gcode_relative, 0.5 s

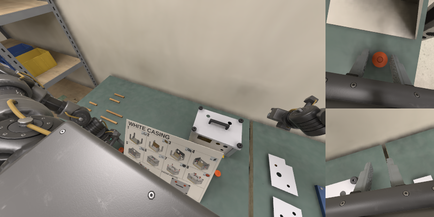R 663 -259 250, 67 0 -75, 1 -100 0, 30. L 224 377 24, 4 -50 -87, -100 -9 0, 44. Base. Camera 116 38 727, 54 31 -78, 49 -87 0

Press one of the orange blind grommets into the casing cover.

T2 G91 G1 X-0.2 Y0.9 Z-0.4 A0.0 B0.0 C0.0 S0.0
